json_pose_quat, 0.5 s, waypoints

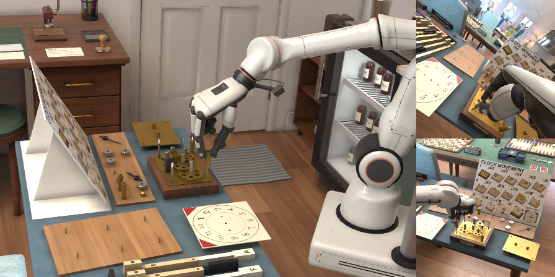R 483 158 120, 6 4 -100, 77 64 7, 0, tips 22 52 176, 23 81 178, 9 64 89, -15 61 79, -31 60 72. Base. Camera 70 1614 913, 25 -86 -45, -95 -31 7
{"arm": {"position": [0.483, 0.158, 0.120], "rotation": [0.016, 0.425, 0.904, 0.031], "gripper": 0.000, "thumb": [0.022, 0.052, 0.176], "index": [0.023, 0.081, 0.178], "middle": [0.009, 0.064, 0.089], "ring": [-0.015, 0.061, 0.079], "little": [-0.031, 0.060, 0.072]}, "base": [0.000, 0.000, 0.000]}

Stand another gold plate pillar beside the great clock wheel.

{"arm": {"position": [0.484, 0.158, 0.083], "rotation": [0.017, 0.425, 0.904, 0.032], "thumb": [0.023, 0.062, 0.173], "index": [0.025, 0.071, 0.175], "ring": [-0.014, 0.060, 0.080], "little": [-0.031, 0.059, 0.072]}}
